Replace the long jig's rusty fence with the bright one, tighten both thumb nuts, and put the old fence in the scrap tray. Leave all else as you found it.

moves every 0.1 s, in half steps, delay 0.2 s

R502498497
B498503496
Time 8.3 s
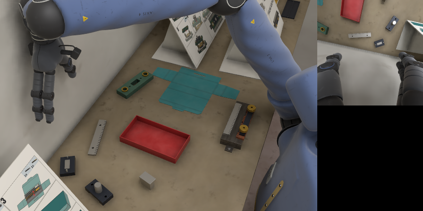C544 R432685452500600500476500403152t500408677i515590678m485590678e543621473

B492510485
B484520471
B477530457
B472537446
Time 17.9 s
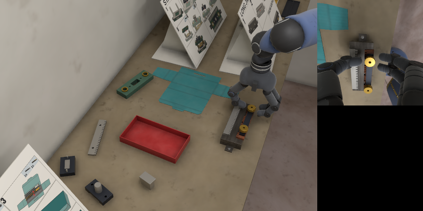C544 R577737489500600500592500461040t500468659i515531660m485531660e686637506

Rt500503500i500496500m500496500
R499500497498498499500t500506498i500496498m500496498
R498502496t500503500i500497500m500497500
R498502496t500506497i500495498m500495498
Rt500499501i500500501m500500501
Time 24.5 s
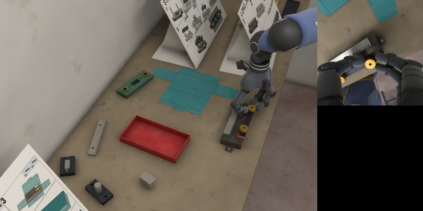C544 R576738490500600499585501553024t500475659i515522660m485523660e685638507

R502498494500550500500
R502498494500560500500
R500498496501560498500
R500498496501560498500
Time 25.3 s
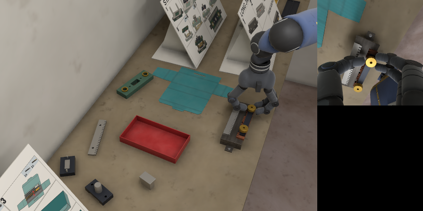C544 R576737489499600499599500489024t500476659i515522660m485523660e685641510

R500498496501530498500
hold
R500498496500500500500
hold
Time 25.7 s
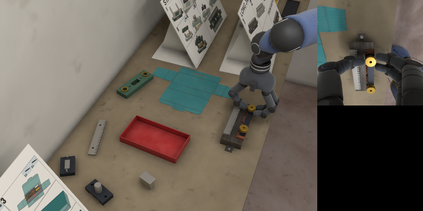C544 R576738489500600500589500454024t500476659i515522660m485523660e684643512

hold
R499496497
hold
hold
Rt500501500i500499500m500499500
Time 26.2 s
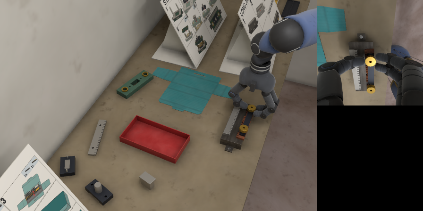C544 R576737488500600500589500453024t500476659i515522660m485523660e684643512

Rt500505500i500495500m500495500
hold
Rt500499500i500495500m500495500
Ri500500499m500495500
Ri500500499m500495500
Rm500495499
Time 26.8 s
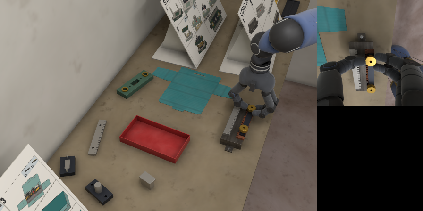C544 R576737488500600500589500454019t500478659i515519661m485519660e684643512

Rt500502499i500499500m500499499
Rt500504498i500498499m500499498
Rt500505498i500497499m500498498
hold
Ri500497499m500497499
hold
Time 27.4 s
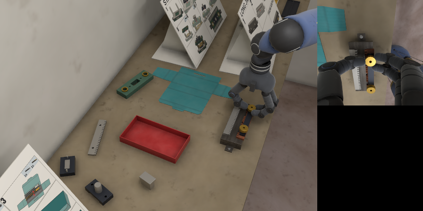C544 R576737488500600500589500454017t500478658i515519660m485515660e684643512

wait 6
R499498497500498500500
R499498497500490500500
R501496498500484500500
R501496498500480500500
R499498497500478500500
R499498497500478500500
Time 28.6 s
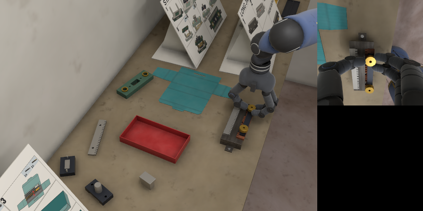C544 R576737488500600499591500460017t500478658i515519660m485515660e684643512

R501496498502480501500
R501496498502480501500
R499498497500478500500
R499498497500478500500i500496499m500497499
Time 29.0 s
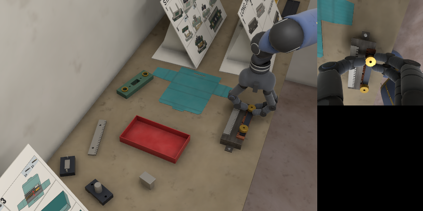C544 R576737488500600500597500475016t500478658i515519660m485515660e684643512

R501496498500480500500i500497499
R501496498500480500500t500504499i500496499
R499498497500478500500t500503499i500497499
R499498497500478500500t500504498
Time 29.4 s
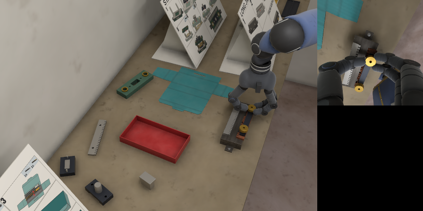C544 R576737488500600500600500491016t500478658i515519660m485515660e684643512

R501498498500480500500t500503499
R501498498500480500500
R501498498500478500500
R499498497500478500500t500504498
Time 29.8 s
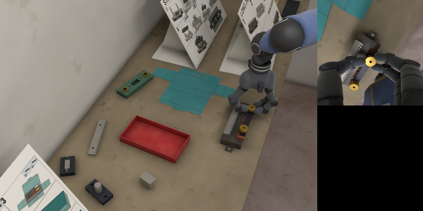C544 R576737488500600499600500507016t500478658i515519660m485515660e684643512

R499498497500480500500i500496498
R499496497500480500500
R499496497500480500500t500503499i500497499
R499498497500478500500
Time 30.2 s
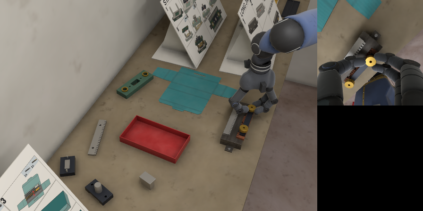C544 R577737488500600499597500524016t500478658i515519660m485515660e684643512

R501498498500478500500
R501498498500480500500t500504498i500496498
R499498497500482500500t500503498
R499498497500488500500i500497499
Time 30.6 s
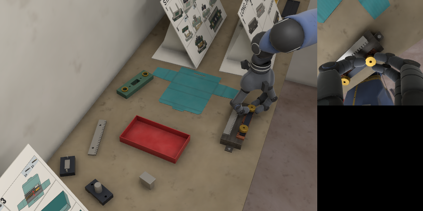C544 R577737488500600499592501539016t500478659i515519660m485515660e684643512

hold
hold
R499496497502494501500
R501496498502472501500
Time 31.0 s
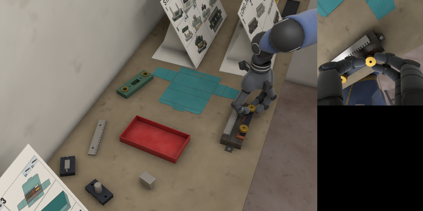C544 R577737488500600499588501547016t500478658i515519660m485515660e684643513

R501498498500448500500
R501498498500438500500t500504498i500496498
R501496498500436500500t500505498m500496498
R499496497500438500500
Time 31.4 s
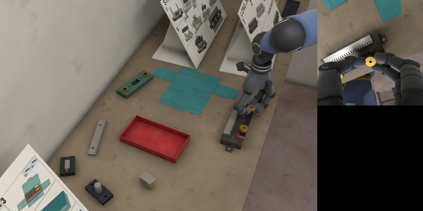C544 R577737488500600499576501565016t500478658i515519660m485515660e685643513

R499498497500438500500
R501498498500438500500t500504498
R500496500500438500500
R498496499500438500500
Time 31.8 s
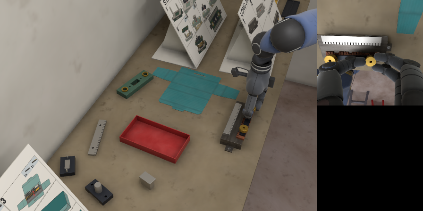C544 R577737488500600499537501593016t500478658i515519660m485515660e685644513

R501498498500438500500
R501496498500438500500
R501496498500444500500
R499498497500466500500
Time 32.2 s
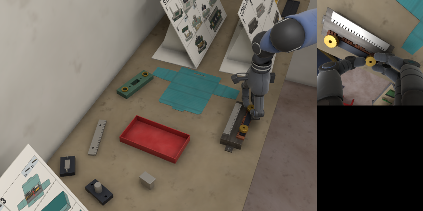C544 R577737488500600499489501599016t500478658i515518660m485515660e685644513

hold
Rm500497499
hold
hold
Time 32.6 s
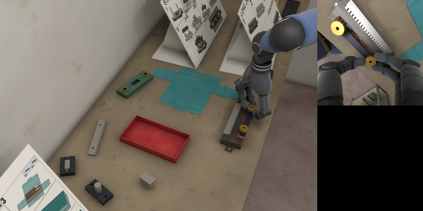C544 R577737488500600499463501593016t500478658i515518660m485515660e685644513

hold
R499496497m500496498
hold
R499494497
hold
R499498497
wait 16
Rt500503499i500498499m500498499
Rt500501500i500499500m500499500
Rt500499500i500501500m500501500
Rt500497500i500503500m500503500
Rt500496500i500504500m500504500
hold
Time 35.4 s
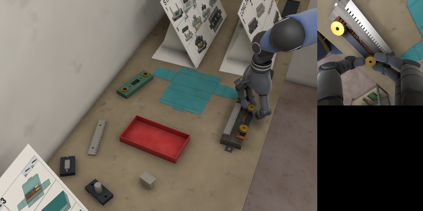C544 R577737488500600499463501593018t500477659i515519660m485516660e685644513

Rt500499500
hold
Rt500501500m500504500
Rt500502500
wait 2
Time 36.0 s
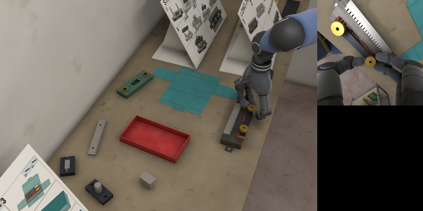C544 R577737488500600499463501593024t500474659i515523660m485520660e685644513

R501498498500502500500
R501498498500524500500
R499498497500548500500
R498498496500558500500
